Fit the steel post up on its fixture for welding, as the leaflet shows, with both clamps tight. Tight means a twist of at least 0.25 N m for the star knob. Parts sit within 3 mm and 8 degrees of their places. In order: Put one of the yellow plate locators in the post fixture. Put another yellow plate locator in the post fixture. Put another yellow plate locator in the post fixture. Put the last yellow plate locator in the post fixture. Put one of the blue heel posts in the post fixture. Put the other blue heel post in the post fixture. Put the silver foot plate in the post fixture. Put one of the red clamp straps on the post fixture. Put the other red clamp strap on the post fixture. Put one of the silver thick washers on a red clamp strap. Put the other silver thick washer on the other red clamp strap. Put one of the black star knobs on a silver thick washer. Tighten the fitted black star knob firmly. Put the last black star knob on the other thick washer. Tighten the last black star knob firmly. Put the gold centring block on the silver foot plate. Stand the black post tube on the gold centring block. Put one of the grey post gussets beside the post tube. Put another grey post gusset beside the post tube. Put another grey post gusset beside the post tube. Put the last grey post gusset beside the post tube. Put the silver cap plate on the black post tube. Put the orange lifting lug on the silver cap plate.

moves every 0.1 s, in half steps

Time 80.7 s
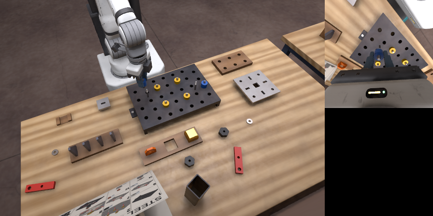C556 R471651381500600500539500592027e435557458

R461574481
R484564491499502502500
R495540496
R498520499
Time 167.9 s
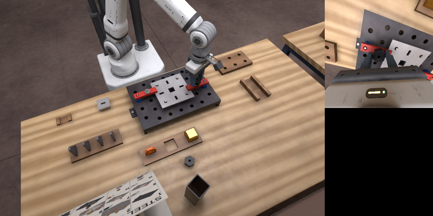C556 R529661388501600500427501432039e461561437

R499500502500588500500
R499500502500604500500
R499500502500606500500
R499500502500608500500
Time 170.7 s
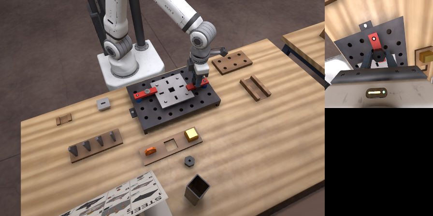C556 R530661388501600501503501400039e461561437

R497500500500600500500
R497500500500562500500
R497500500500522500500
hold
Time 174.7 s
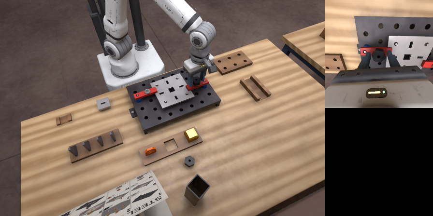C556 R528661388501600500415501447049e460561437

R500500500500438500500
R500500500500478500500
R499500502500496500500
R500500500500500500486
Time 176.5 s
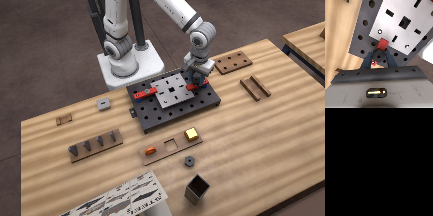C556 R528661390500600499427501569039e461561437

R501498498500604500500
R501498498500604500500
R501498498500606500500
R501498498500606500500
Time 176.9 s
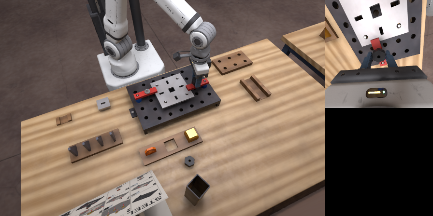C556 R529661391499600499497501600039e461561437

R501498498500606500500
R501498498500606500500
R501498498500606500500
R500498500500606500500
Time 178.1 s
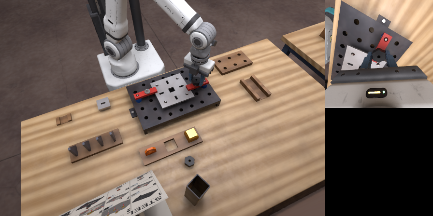C556 R531662389500600501573501431039e461561437

R500498500500606500500
R500498500500606500500
R500498500500606500500
R500498500500606500500
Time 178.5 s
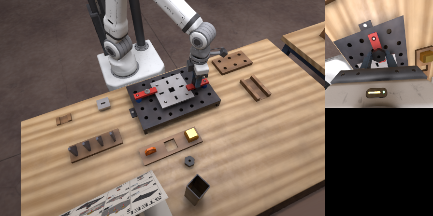C556 R530662388501600501502501400039e461561437

R500498500500598500500
R500498500500562500500
hold
R500498500500504500500
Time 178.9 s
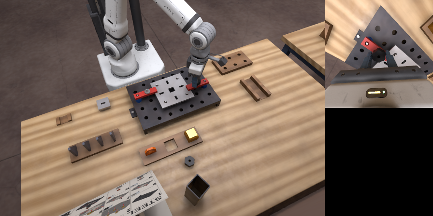C556 R529662388501600501457501410039e461561437

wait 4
R500496500
hold
hold
R500496500500500500514
R500496500500500500510
hold
hold
hold
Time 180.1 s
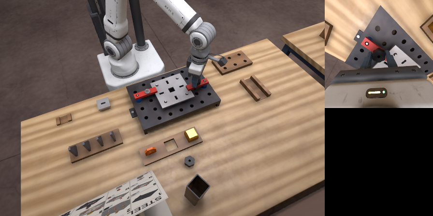C556 R529661388501600500456501410043e461561437

hold
hold
hold
R500500500500476500500
R500500500500434500500
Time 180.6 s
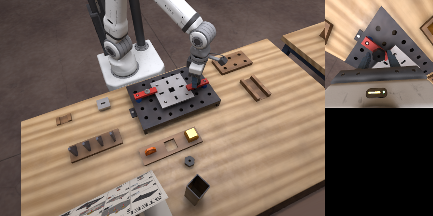C556 R529661388501600501462501407049e461561437

R500498500500404500500
R500498500500396500500
R500500500500394500500
R500500500500394500500
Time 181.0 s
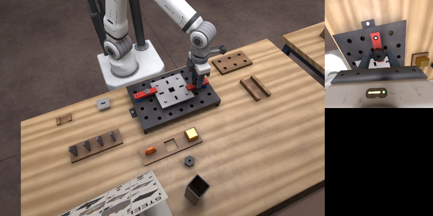C556 R530661388501600501535501406049e461561437

R500500500500394500500
R500500500500394500500
R499500502500394500500
R499500502500394500500
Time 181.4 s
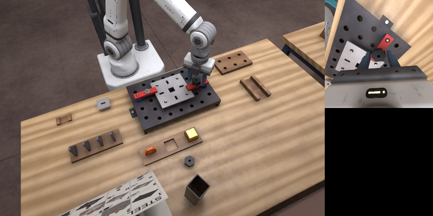C556 R531661389500600501591501459049e461561437

R500500500500394500500
R500498500500394500500
R500498500500394500500
R500500500500394500500
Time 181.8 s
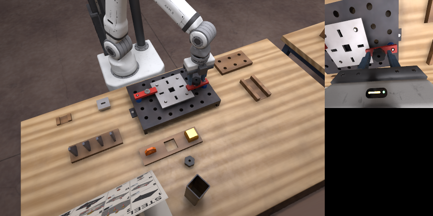C556 R530661390499600500593501536049e461561437

R500502500500394500500
R500500500500394500500
R500498500500418500500
R501500498500460500500
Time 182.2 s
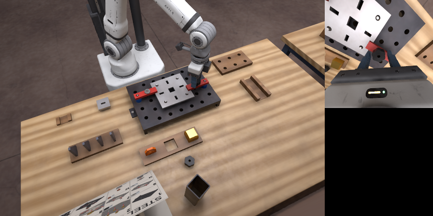C556 R530661391499600500546501589049e461561437

hold
hold
R499498502500502500486
hold
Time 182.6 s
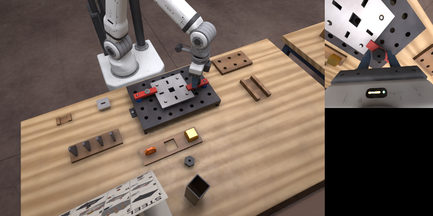C556 R530661391499600500542501591048e461561437

R500500500500500500500
hold
hold
R500500500
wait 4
R500502500
hold
hold
R500502500500526500490
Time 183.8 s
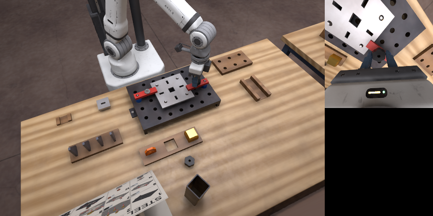C556 R530661391499600500542501591039e461561437

R500502500500550500500
R500502500500560500500
R500502500500562500500
R500502500500562500500
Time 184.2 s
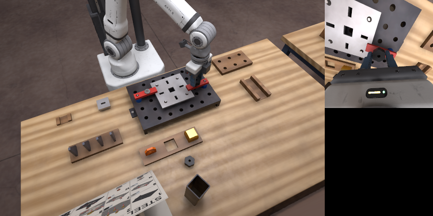C556 R530661391499600500574501567039e461561437

R500502500500562500500
R500502500500562500500
R500502500500562500500
R500502500500562500500
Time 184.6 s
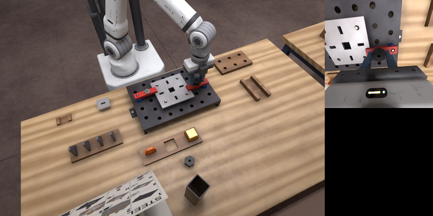C556 R531661390499600500596501529039e461561437

R500502500500564500500
R500502500500564500500
R500502500502566501500
R500502500502566501500
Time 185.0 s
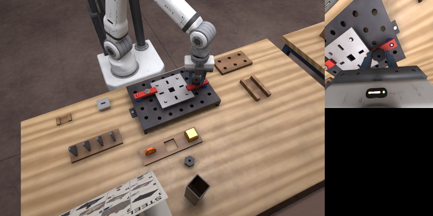C556 R531661389499600501599501485040e461561437

R502500501500562500500
R502500501500538500500
R502500501500518500500
hold
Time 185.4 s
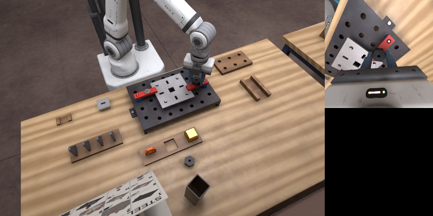C556 R531661389500600501591501459038e461561437

hold
R502500501500506500514
R502500501500506500513
hold
hold
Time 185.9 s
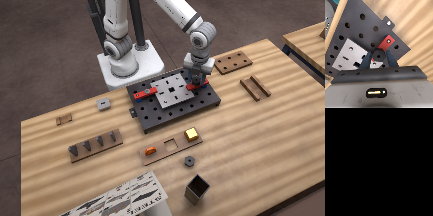C556 R531661389500600501591501458049e461561437

hold
hold
R498496499500500500507
R498478499
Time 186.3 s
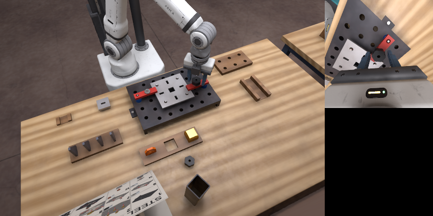C556 R531661389500600501590501457051e461561437

R497456498500498500500
R496440489500492500500
R496438472500486500500
R494458441500478500500
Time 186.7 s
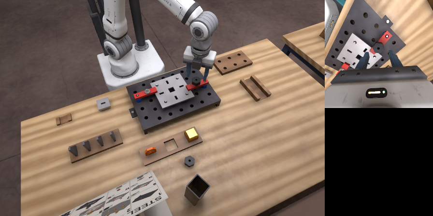C556 R530650386500600501592501462058e458560438

R492482410500472500500
R488506389500466500500
R483518382499460502500
R481524381499456502500
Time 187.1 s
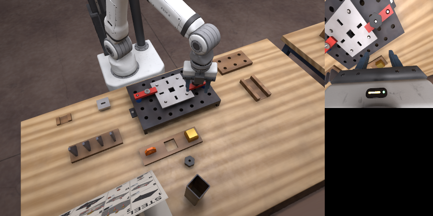C556 R527649365499600501599501486058e463564427

R482526380500454500500
R483526382498454499500
R483526385498454499500
R485526386497456500500
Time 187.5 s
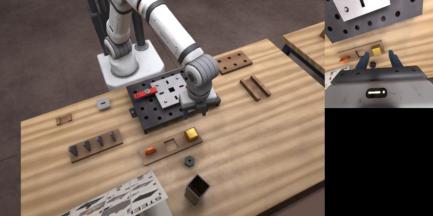C556 R523654340500600501598500520058e468571411

R485528382497458500500
R487534383497460500500
R487544390500462500500
R491562418500468500500
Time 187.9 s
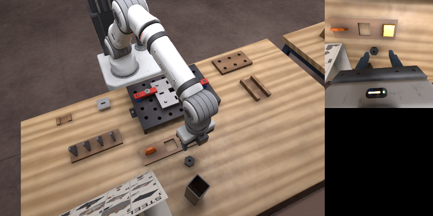C556 R520662316499600501587500548058e472585393

R495574449498476499500
R498560479497486500500
R500538493
R500518500
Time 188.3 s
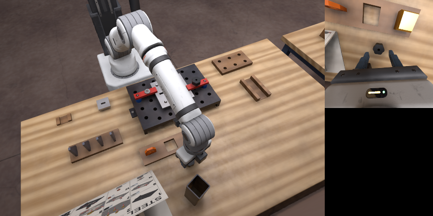C556 R519674309499600500581501559058e474592386

R499510502
R499506502
hold
hold
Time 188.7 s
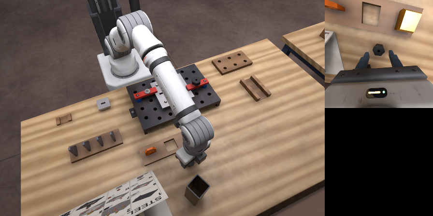C556 R519676309499600500581501558058e474592386

R500500500
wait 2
R496516505
R494532508
R495534506501500498500
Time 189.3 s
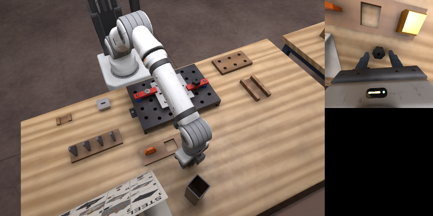C556 R518680310499600500581501558058e474592386

R499526502
R500514500
hold
R499500502
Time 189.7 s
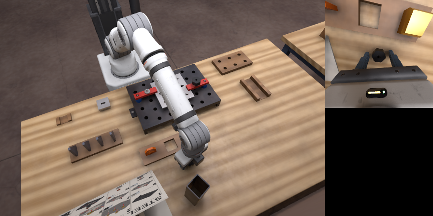C556 R518683310499600501581500558058e474593385

R499500502500500500460
R500500500500500500460
R500498500500500500460
R500498500500500500460
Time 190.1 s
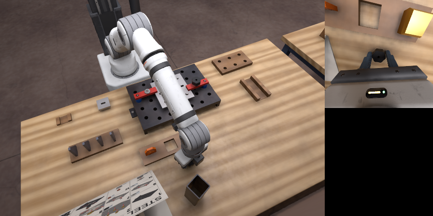C556 R518683310499600501581500558039e474593385

R500498500500500500460
hold
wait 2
R497480500500494500500
R496458502500486500500
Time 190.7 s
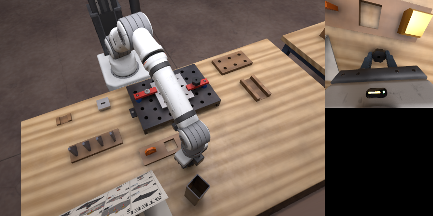C556 R518682310499600501580500560038e474592386

R493440510498474499500
R486436522500460500500
R473438547500444500500
R462448569500432500500
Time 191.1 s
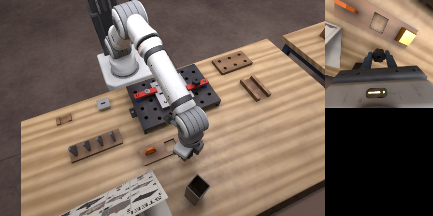C556 R514669315500600500560500580038e470584393

R457458578499426502500
R457468578499424502500
R458472576502424501500
R459470572502424501500
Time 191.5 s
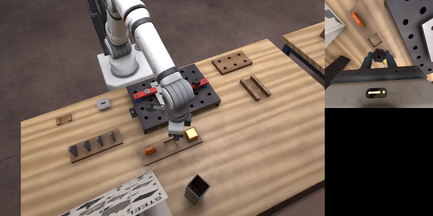C556 R504661332500600499508501600038e462571408

R459472569502424501500
R460474567502424501500
R462474569500424500500
R462472569500422500500
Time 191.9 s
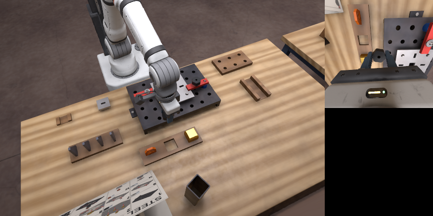C556 R495656347500600499453501588038e454563422

R460470570500422500500
R459472569502424501500
R458472571502424501500
R455472574500424500500
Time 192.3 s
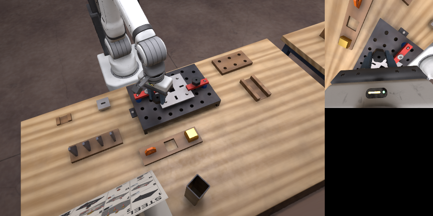C556 R486650361500600499412501548038e446558438

R452470581500424500500
R452478584502424501500
R459512572502430501500
R467546551500442500500
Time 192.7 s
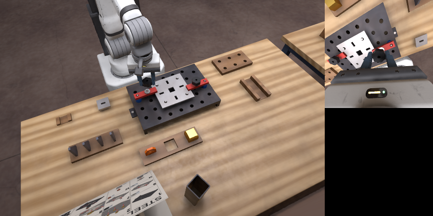C556 R476647377501600499400501494038e436557455

R484550525502464501500
R496536509502484501500
R502522501500494500500
R501512498
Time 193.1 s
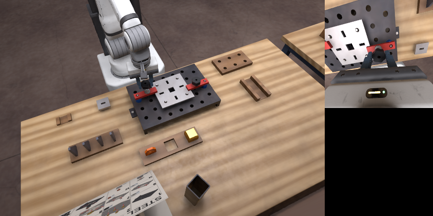C556 R474656380501600500403501477038e436557455

R500506500
hold
R500502500
hold
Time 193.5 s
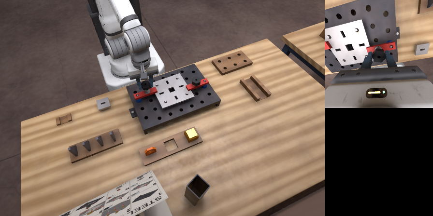C556 R474657380501600499403501477038e436557455

hold
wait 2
R500502500
R501506498
R503508500
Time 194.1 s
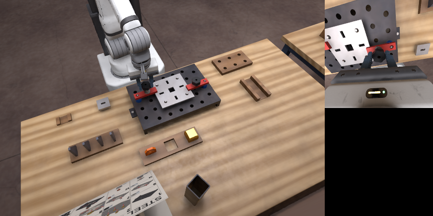C556 R475657380501600499403501477038e436557455

R502508501
R500510500
R498510499
R500500500
